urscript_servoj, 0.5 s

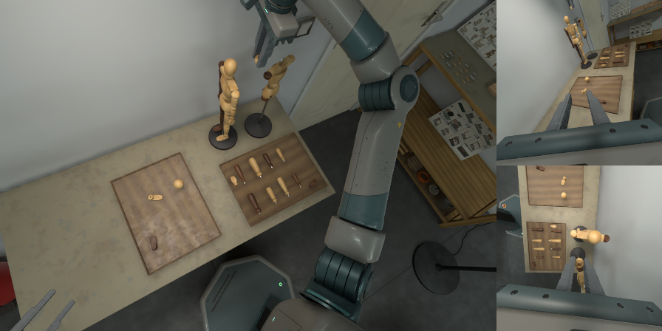R joints 144 63 -117 75 -75 113 -45, 534 -590 509, 8 -1 -100, 81 -58 7, 20. L joints 52 51 -34 109 -68 67 -55, 593 158 325, 14 -88 -45, -96 -1 -28, 38. Torso joints 743. Base. Camera 352 -104 1028, 7 -37 -93, -84 -53 14
servoj([2.5055, 1.1019, -2.0352, 1.3086, -1.3112, 1.9667, -0.7786]) # right
rq_move(214) # right
servoj([0.9100, 0.8973, -0.5984, 1.8985, -1.1914, 1.1662, -0.9617]) # left
rq_move(180) # left
set_torso([0.743])
set_base([0.000, 0.000, 0.0000])

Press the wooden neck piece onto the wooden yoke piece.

servoj([2.5271, 1.1232, -2.1467, 1.0194, -1.4096, 2.0087, -1.4449]) # right
rq_move(255) # right
servoj([0.9114, 0.8969, -0.5989, 1.8982, -1.1920, 1.1670, -0.9610]) # left
set_base([0.000, 0.000, -0.0003])
